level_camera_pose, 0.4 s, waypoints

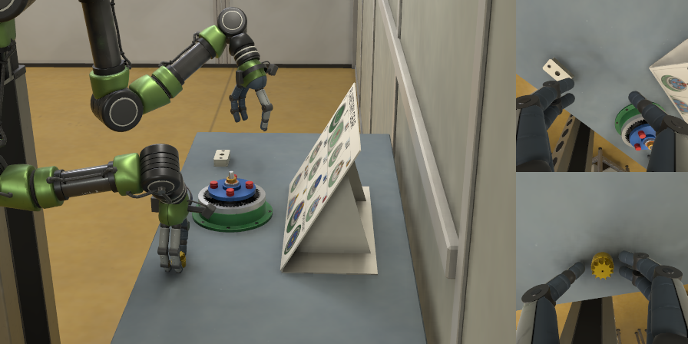R -179 833 1509, 0 100 0, -20 0 -98, 46, tips 0 -32 145, 12 31 147, -12 31 147. L -28 710 1979, 0 100 -1, 62 0 -79, 74, tips 0 46 145, 12 -45 146, -12 -45 146. Base. Camera 852, -1 39 92, 100 2 0
R455708627500600500480500402046t500500500i500500500m500500500 L493677745500600499562500421074t500500500i500500500m500500500 B500500500

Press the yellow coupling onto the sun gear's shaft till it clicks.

Rt500500499m500501500 L496677759500600500563500422087t500508501i500493500m500493501
